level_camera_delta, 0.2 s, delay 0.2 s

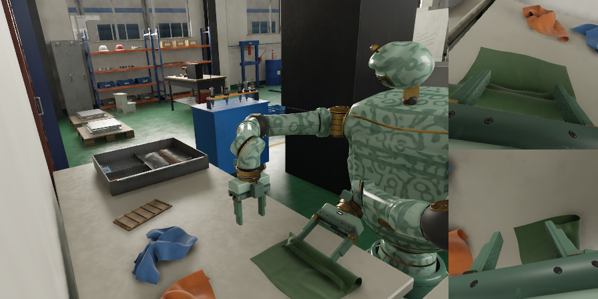R 46 458 741, 0 100 0, 85 0 52, 68. L 211 511 655, -76 45 -47, -52 0 85, 100. Base. Camera 570, -2 32 95, 100 7 0

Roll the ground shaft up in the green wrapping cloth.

R500500500 L502505501500500500500
